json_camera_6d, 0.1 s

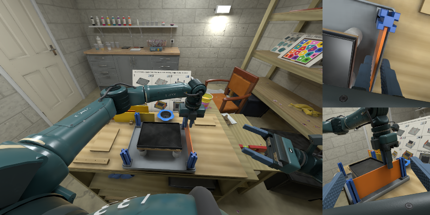R 312 111 390, -84 -39 37, 53 -52 67, 110. L 138 89 553, 0 79 61, 100 3 -4, 16. Base. Head 18 38. Camera 530, 0 -79 -62
{"right": {"position": [0.312, 0.111, 0.390], "rotation": [0.062, -0.761, -0.646, 0.533, -0.522, 0.666], "gripper": 0.110}, "left": {"position": [0.138, 0.089, 0.553], "rotation": [0.049, -0.614, 0.788, 0.999, 0.031, -0.037], "gripper": 0.016}, "base": [0.000, 0.000, 0.000], "head": [0.317, 0.664]}

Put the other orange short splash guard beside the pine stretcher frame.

{"right": {"position": [0.312, 0.111, 0.390], "rotation": [0.061, -0.761, -0.646, 0.533, -0.522, 0.666], "gripper": 0.110}, "left": {"position": [0.138, 0.087, 0.552], "rotation": [0.048, -0.614, 0.788, 0.999, 0.030, -0.037], "gripper": 0.016}, "base": [0.000, 0.000, 0.000], "head": [0.316, 0.664]}
